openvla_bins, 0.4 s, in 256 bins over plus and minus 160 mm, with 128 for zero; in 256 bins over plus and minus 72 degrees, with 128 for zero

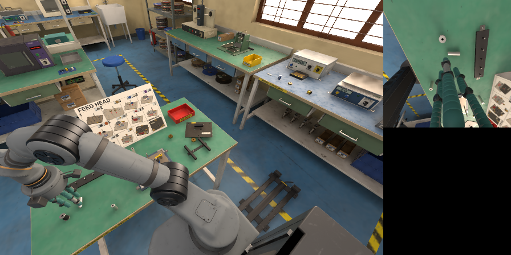R -483 302 638, 1 69 72, -93 -26 26, 34. Base. Camera 762, 0 -69 -72

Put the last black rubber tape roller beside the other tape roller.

87 157 118 128 131 131 74 128 128 128
